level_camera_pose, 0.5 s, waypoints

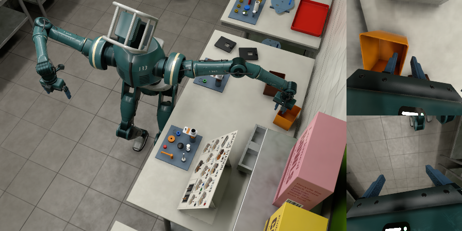R -625 1380 962, 0 100 0, 96 0 -29, 110. L 588 1583 977, 0 100 0, -81 0 59, 36. Base. Camera 1679, -1 86 51, 100 2 0
R344845491500600500596500471110 L647896494500600500419500559036 B500500500

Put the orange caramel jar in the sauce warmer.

L647899494
